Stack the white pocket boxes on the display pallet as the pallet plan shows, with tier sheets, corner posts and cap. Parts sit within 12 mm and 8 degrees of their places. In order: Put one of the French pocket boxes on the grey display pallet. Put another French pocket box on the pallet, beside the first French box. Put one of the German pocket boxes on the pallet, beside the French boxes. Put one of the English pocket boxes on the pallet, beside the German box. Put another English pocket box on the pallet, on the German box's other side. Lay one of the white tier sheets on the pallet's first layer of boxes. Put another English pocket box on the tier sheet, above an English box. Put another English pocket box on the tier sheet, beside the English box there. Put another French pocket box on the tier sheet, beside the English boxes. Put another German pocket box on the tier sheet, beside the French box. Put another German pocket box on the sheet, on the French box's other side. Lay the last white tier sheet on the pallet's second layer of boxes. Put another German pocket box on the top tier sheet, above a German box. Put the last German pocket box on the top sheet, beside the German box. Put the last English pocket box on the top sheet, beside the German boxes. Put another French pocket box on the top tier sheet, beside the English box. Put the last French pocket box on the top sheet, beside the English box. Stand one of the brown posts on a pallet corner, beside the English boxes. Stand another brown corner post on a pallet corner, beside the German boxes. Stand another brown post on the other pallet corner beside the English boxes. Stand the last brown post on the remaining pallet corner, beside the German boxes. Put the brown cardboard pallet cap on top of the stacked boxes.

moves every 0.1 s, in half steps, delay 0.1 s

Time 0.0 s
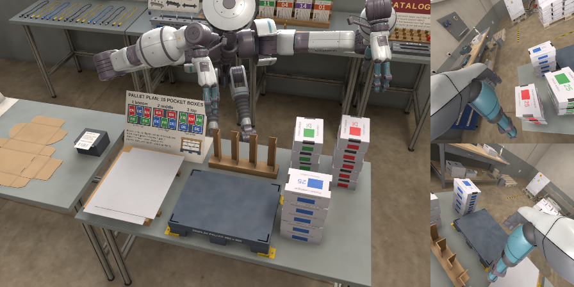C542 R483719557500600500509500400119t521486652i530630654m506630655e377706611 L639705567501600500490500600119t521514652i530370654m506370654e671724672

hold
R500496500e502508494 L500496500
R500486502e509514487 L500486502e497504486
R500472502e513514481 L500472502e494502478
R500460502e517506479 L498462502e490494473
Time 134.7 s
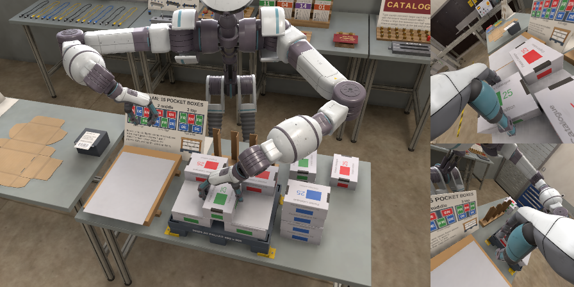C542 R415735552500600500600500510031t521532653i530583655m506584654e333694639 L493777487499600499598500478113t521510653i530377654m506375655e610712539

L500500500t501505499
Li500496500
L500494500
L502476500500498500500e506480500
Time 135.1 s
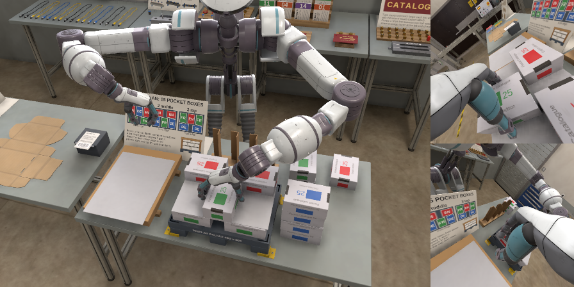C542 R415735552500600500600500510031t521532653i530583655m506584654e333694639 L493777487499600499598501478119t522514652i530370653m506370655e610713539

L506454498500496500500t500499500e510466501
L522438498500488500500
L542438497500478500500
L569452493500464500500
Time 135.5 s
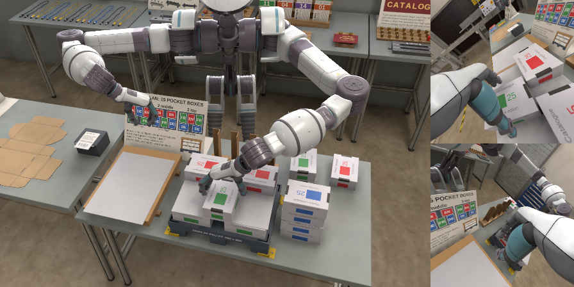C542 R415735552500600500600500510031t521532653i530583655m506584654e333694639 L495768487499600499599500484119t522513652i530372654m506370655e613707540

L585472490502454500500e579468548
L595484489502450500500e584468556
L597484489500448500500e584468562
L599486491500448500500e582472566
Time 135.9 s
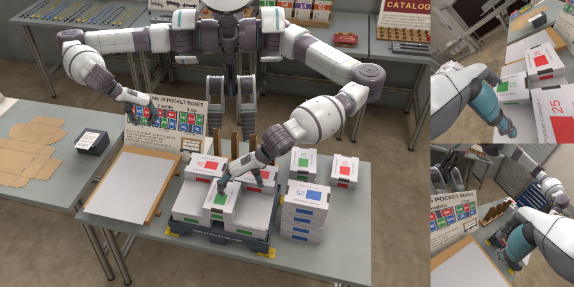C542 R415735552500600500600500510031t521532653i530583655m506584654e333694639 L513762485500600499599500516119t522513652i530372654m506370655e628700549

L599484489500446500500e574474565
L599486489500446500500e564478563
L597484489500446500500e562480564
L599488489500448500500e552482560
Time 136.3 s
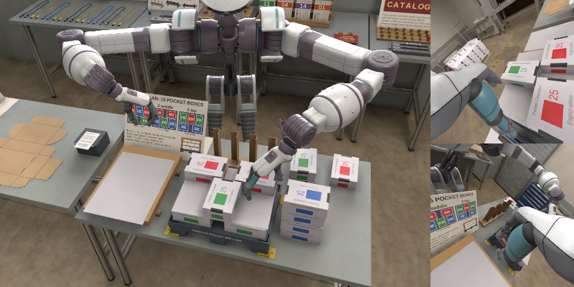C542 R415735552500600500600500510031t521532653i530583655m506584654e333695639 L533759482500600499585501552119t522513652i530372654m506370655e644695562

L599492489500448498500
L597488489500448498500
L597496491502448498500
L593496490500450500500
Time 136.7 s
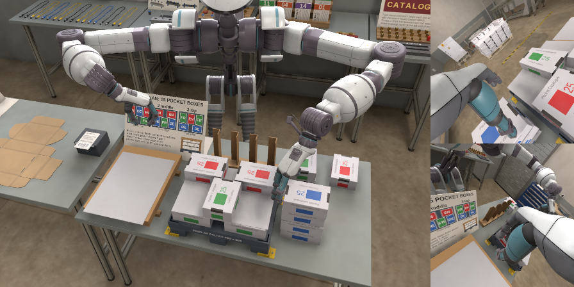C542 R415735552500600500600500510031t521532653i530583655m506584654e333694639 L551757481500600500564500577119t522513652i530372654m506370655e654693574

L583502490500454500500e527500540
L563516492500466498500e516500525
L542526495500476498500e509504515
L520520497
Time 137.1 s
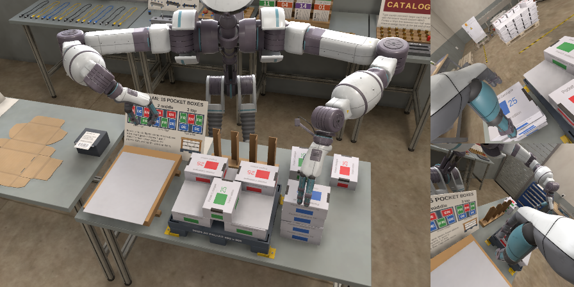C542 R415735552500600500600500510031t521532653i530583655m506584654e333695639 L568759479499600500534500594119t522513652i530372654m506370655e660693582

L508514501500496498500
hold
hold
hold
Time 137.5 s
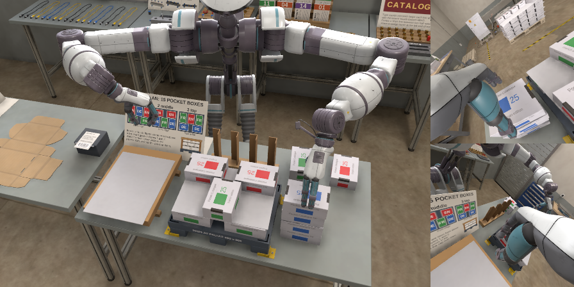C542 R415735552500600500600500510031t521532653i530583655m506584654e333694639 L570761478500600500531500595119t522513652i530372654m506370655e660694583

hold
L500504500500498500500
L498524500500494500500
L498544502500490498500
L498550502500492498500
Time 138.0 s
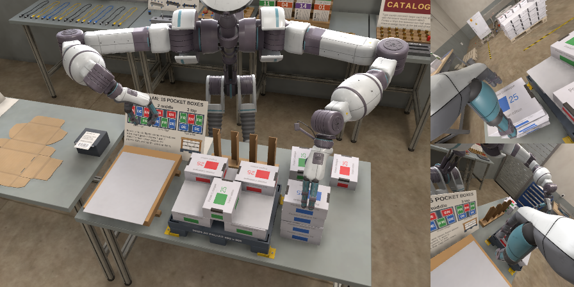C542 R415735552500600500600500510031t521532653i530583655m506584654e333694639 L570764478500600500528500596119t522513652i530372654m506370655e660694583

L500542502
L500524502500498500500
hold
L500500500
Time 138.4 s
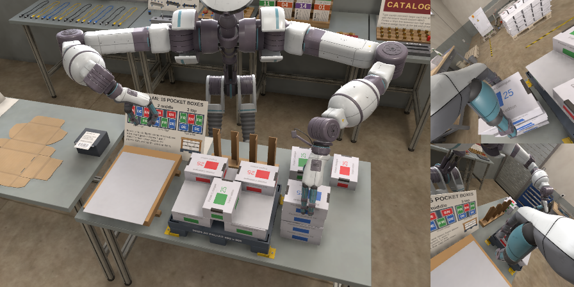C542 R415735552500600500600500510031t521532653i530583655m506584654e333694639 L570771479501600500525499597119t522513652i530371654m506370655e659698582

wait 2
Li499498499
Lt500492502i499500500m500502500
Lt500489502m500505500
hold
Lt499499500m500505500
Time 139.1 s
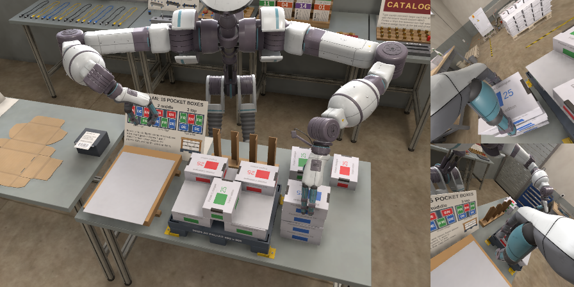C542 R415735552500600500600500510031t521532653i530583655m506584654e333694639 L570771479501600500525500597117t522509653i529371654m506372655e659698582

Lm500505500
Lm500505500
Lt500497501m500499500
Lt500483503i500508502m500503500
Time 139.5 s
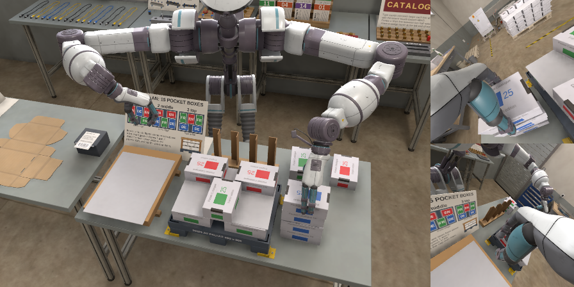C542 R415735552500600500600500510031t521532653i530583655m506584654e333694639 L570771479501600500525500597115t522509652i529371654m506377654e659698582

Lt500470503i500517504m500508500
Lt501460501i500522504m500513500
Lm500514500
Lt501464501
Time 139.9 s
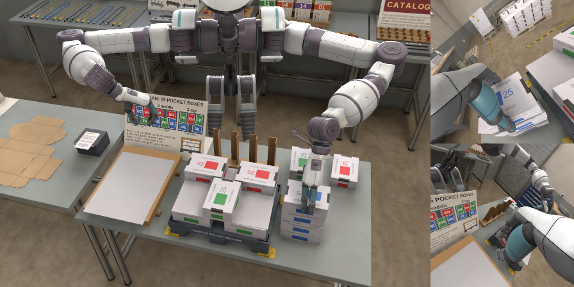C542 R415735552500600500600500510031t521532653i530583655m506584654e333694639 L570771479501600500525500597108t522504654i530375655m506377654e659698582

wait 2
L492480499500502500500e496488496
L482458501500506500500e498478496
L460434503500516500500
L437426510502524500500
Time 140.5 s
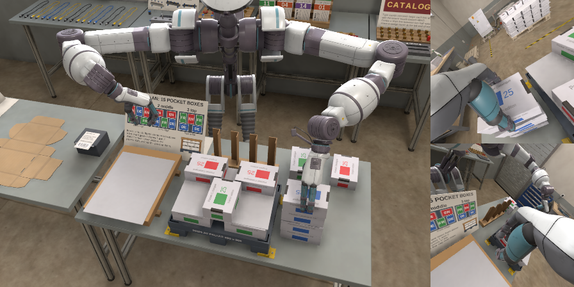C542 R415735552500600500600500510031t521532653i530583655m506584654e333694639 L569768479500600500527500596107t522504654i530376655m505377654e659696582

L407430512500534500500
L385456516500542500500e462482447
L373482517500548500500e450486436
L371490515500550500500e446490434
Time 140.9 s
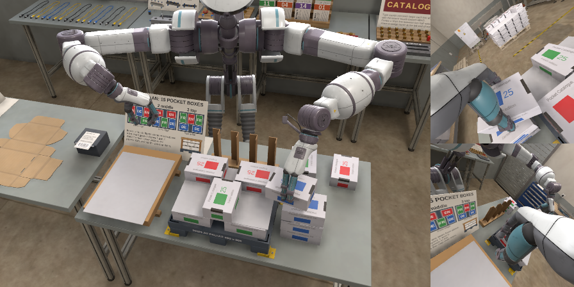C542 R415735552500600500600500510031t521532653i530583655m506584654e333695639 L552757482501600500548499588107t522504654i530376655m505377655e654692574

L369498517502550502500e439498430
L368498519502550502500e433502429
L368494519500550502500e427506429
L370496519500550502500e419506428
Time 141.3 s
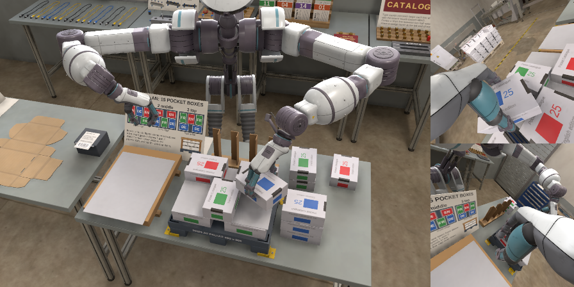C542 R415735552500600500600500510031t521532653i530583655m506584654e333694639 L525756485501600500576499565107t522503654i530376655m505377655e642691560

L370496519500550502500e413508430
L369494517500550502500e405512431
L368496519500550502500e396520433
L370498519500550502500e390524436
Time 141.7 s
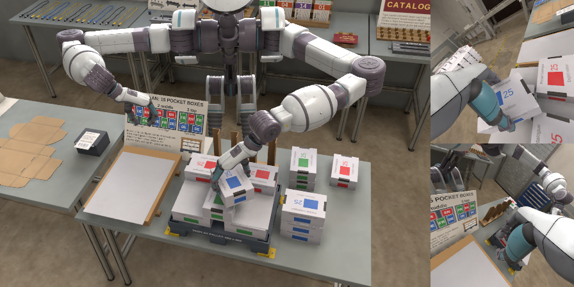C542 R415735552500600500600500510031t521532653i530583655m506584654e333694639 L502756488501600500592499539107t522503654i530376655m505377655e624693546

L370496519500550500500e386524442
L372498519500548500500e379526448
L382508518500544502500e383530456
L397522515500538502500e394532467
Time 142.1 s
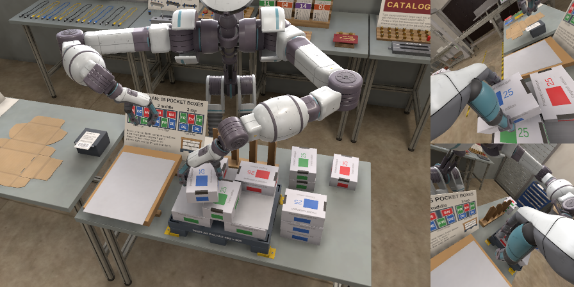C542 R415735552500600500600500510031t521532653i530583655m506584654e333694638 L472757492502600500600498499107t522503654i530376655m505377655e600698534

L425546511500528502500e417540478
L453566509500518500500e447544490
L482568505500508500500i499518504m501515501e474540498
L498556502e492532501
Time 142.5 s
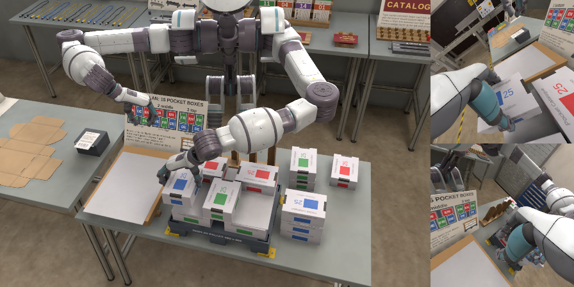C542 R415735552500600500600500510031t521532653i530583655m506584654e333694639 L456766494501600500597499477107t522503654i530376655m505377655e582706529

L502528500e502516502
L502510502e502506500
Le502498500
hold
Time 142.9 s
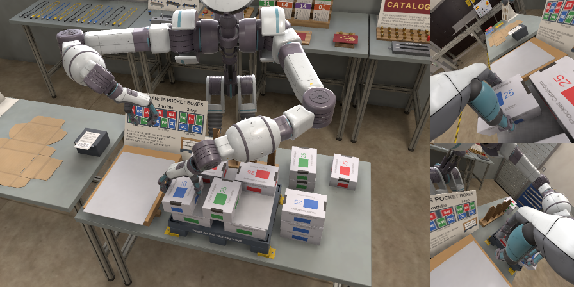C542 R415735552500600500600500510031t521532653i530583655m506584654e333694639 L455774494501600500597499476107t522504654i530375655m506377655e581711529

hold
hold
L514496505506502504500
L525498510511502511500
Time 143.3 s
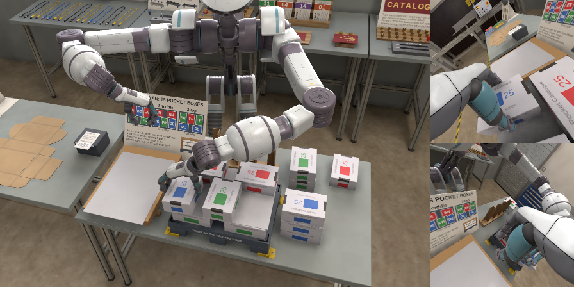C542 R415735552500600500600500510031t521532653i530583655m506584654e333694639 L455774495501600500597499476107t522504654i530375655m506377655e581711529

L527506510511502509500
L518510505508500505500
L504504502504500502500
L498500502
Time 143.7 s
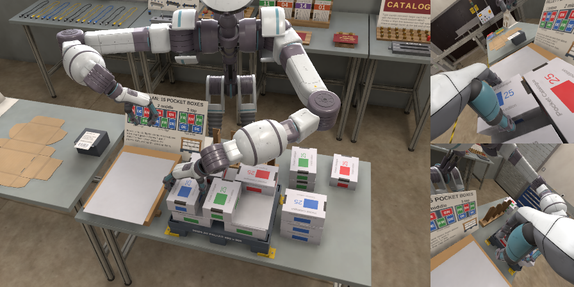C542 R415735552500600500600500510031t521532653i530583655m506584654e333694639 L459776496496600507597506475107t522504654i530375655m506377655e586716531

L498498502
hold
L500502502t500473502i499513503m501511500
Lt500491501i500504501m500504500
L500500502t500501500i500499500m500499500
L500500500
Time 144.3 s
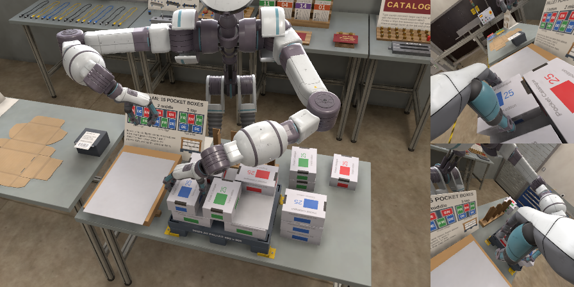C542 R415735552500600500600500510031t521532653i530583655m506584654e333694639 L459776497495600508597506476109t521505653i529375655m506377655e586717531

Li500499500m500499500
Lt501499501i500499500m500499500
L500500500498502498500t500501500i500499500m500497500
L498498502497502492500t500505499i500499500m500495500e488476493
L496496504493502485500t500507498i501497499
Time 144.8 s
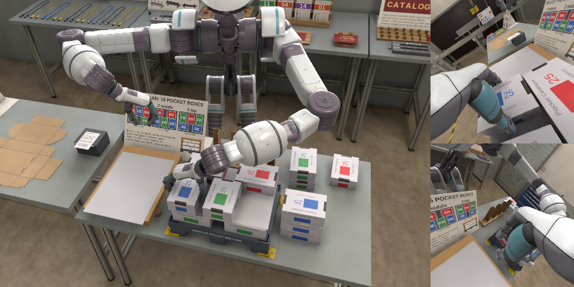C542 R415735552500600500600500510031t521532653i530583655m506584654e333694639 L459776497496600507597505475114t521508653i529373655m506374655e586717531

L494492504489504481500i501497499m500497499
L494494504488504477500t500502499
L494494504488504475500
L492494503488504477500
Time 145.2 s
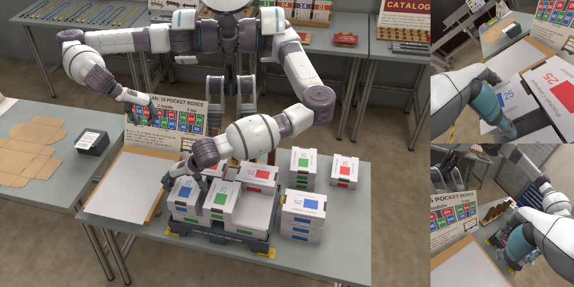C542 R415735552500600500600500510031t521532653i530583655m506584654e333694639 L459775497510599500596490473119t521514652i530372654m506370655e581709529

L500496502489504481500
L508496499493502487500
L518498495e504482500
L522498494
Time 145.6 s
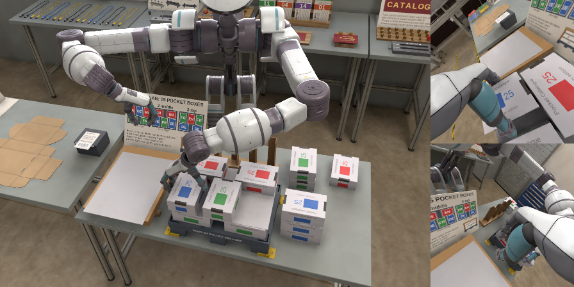C542 R415735552500600500600500510031t521532653i530583655m506584654e333694639 L460774497522597493593477472119t521514651i530370653m506370654e575702527

L516494495
L504490498i499502501
hold
hold
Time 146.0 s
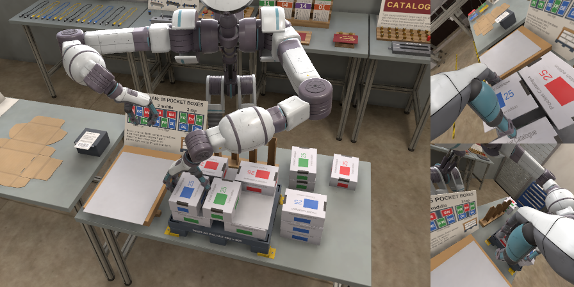C542 R415735552500600500600500510031t521532653i530583655m506584654e333694639 L462773496522597493593477472119t521514651i530371654m506370654e577700527

Li500499500
hold
hold
hold
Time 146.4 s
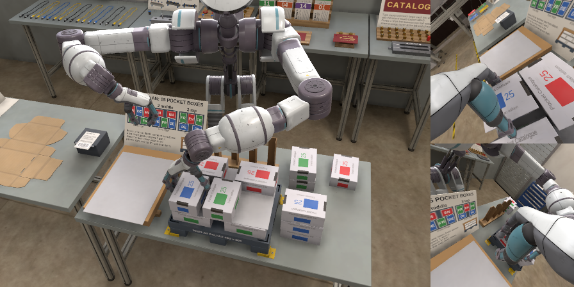C542 R415735552500600500600500510031t521532653i530583655m506584654e333694639 L462773496522597493593477472119t521514651i530371654m506370654e577700527

hold
L500496500
L502478498
L508458499500498500500
L524444496500490502500e528468504
L547446493502482502500e555462512
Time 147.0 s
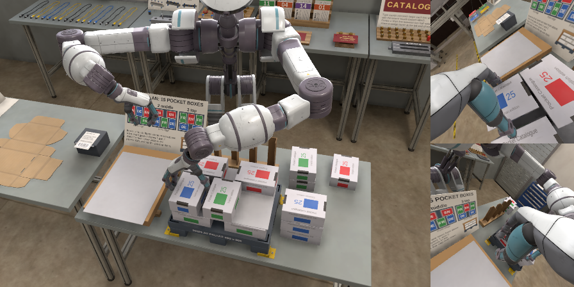C542 R415735552500600500600500510031t521532653i530583655m506584654e333694639 L462769496522597493593477473119t521514651i530372654m506370654e578698527

L577462485502468504500
L604482481502458506500
L620500478501452508500e627492543
L626502479499450508500e627490551
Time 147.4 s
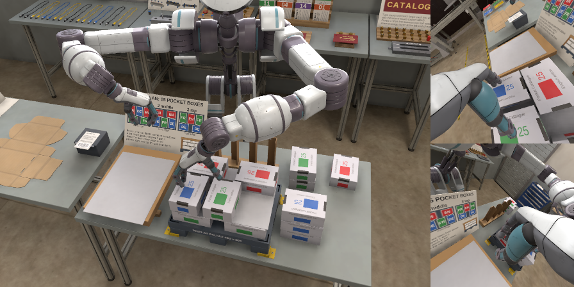C542 R415735552500600500600500510031t521532653i530583655m506584654e333694639 L476761494520598498598480492119t521514651i530372654m506370654e594693531

L626502479499448508500e624492559
L626504481499448508500e614494562
L626506481498448506500e610496568
L626506481498450506500e599496569
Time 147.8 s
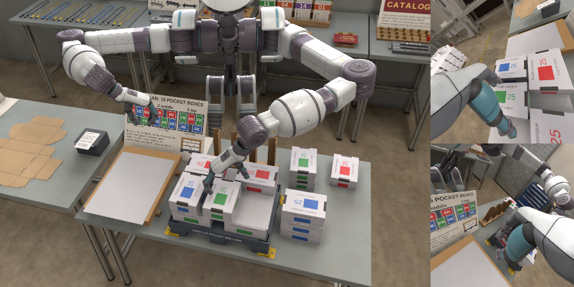C542 R415735552500600500600500510031t521532653i530583655m506584654e333695639 L498761490515599503596485524119t521514651i530372654m506370654e619691543

L626510481498450506500e593500573
L626512481496450506500e589504576
L626516481496448506500e581508576
L625522483494448504500e571510573
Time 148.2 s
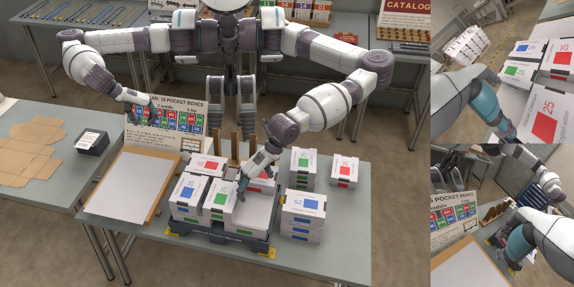C542 R415735552500600500600500510031t521532653i530583655m506584654e333694639 L527763486507600505579491561119t521514651i530372654m506370654e639691558

L624518480494448504500e565512573
L624520482494450504500e559512572
L617528484494452502500e548516563
L605530485494456502500e538516555
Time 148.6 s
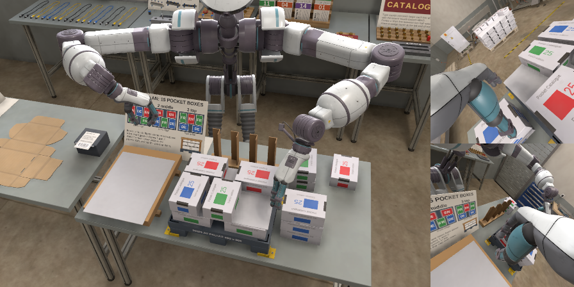C542 R415735552500600500600500510031t521532653i530583655m506584654e333695639 L552767482502600503552496586119t521514651i530372654m506370654e653694573

L579534487494468500500
L553538492496480500500
L522522494498490498500
L508510499
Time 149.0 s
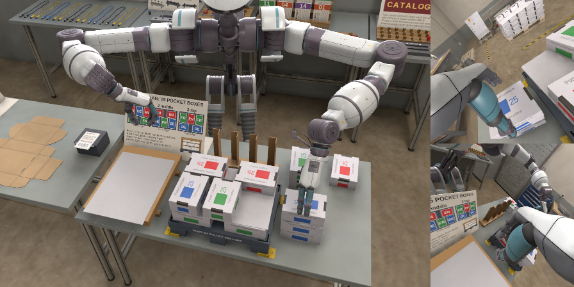C542 R415735552500600500600500510031t521532653i530583655m506584654e333694639 L569774479500600500530500596119t521514651i530372654m506370654e659697582

hold
hold
L500500500500500500500
hold
hold
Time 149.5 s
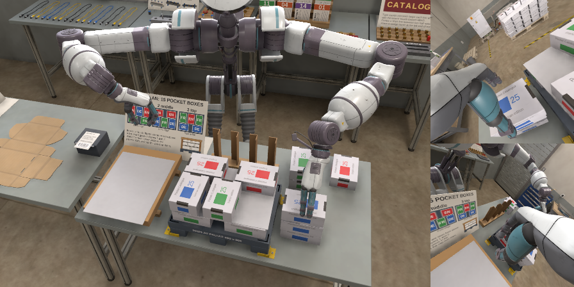C542 R415735552500600500600500510031t521532653i530583655m506584654e333694639 L570775479500600500528500596119t521514651i530372654m506370654e659698582

hold
L496524504500494500500
L494546506500490502500
L494554506500492500500
L498540502
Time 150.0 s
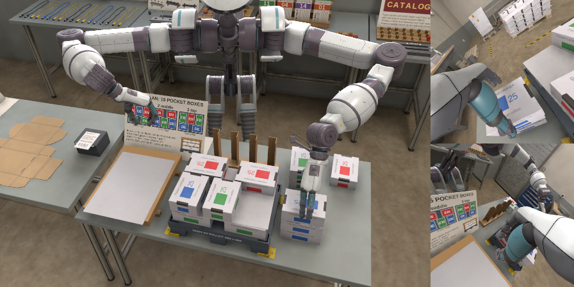C542 R415735552500600500600500510031t521532653i530583655m506584654e333694639 L569780480500600500524500597119t521514651i530372654m506370654e659700581

L500522502e498502496
hold
hold
hold
